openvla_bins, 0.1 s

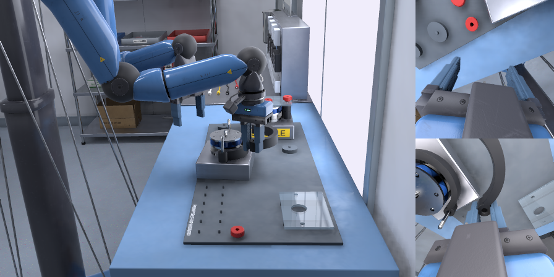R 120 20 1156, 6 93 36, 85 14 -50, 24. L -59 -67 1387, 5 93 37, -67 30 -68, 94. Base. Camera 560, -5 -93 -37

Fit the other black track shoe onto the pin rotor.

114 118 129 129 130 129 41 128 128 128 128 128 128 255 128 128 128
